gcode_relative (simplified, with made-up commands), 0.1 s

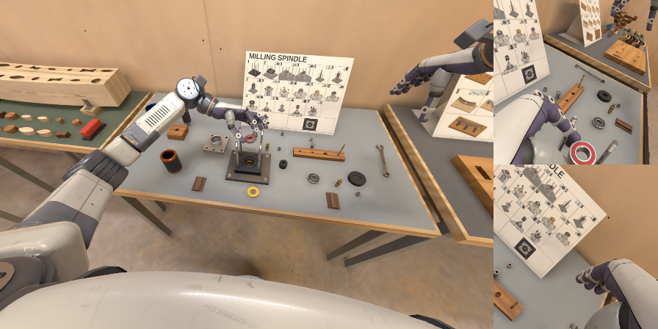R 570 -347 293, 0 0 -100, 99 17 0, 96, tips 15 -12 123, 21 106 124, 4 106 125, -13 107 122, -28 104 102. L 537 58 160, -61 -55 -56, -67 74 0, 58, tips 16 -24 124, 15 -69 125, 4 -125 114, -16 -117 109, -32 -101 97. Camera 124 10 549, 61 8 -79, 13 -99 0

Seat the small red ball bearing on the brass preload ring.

T2 G91 G1 X0.1 Y-0.3 Z-15.1 A0.0 B0.0 C0.0 S43.1
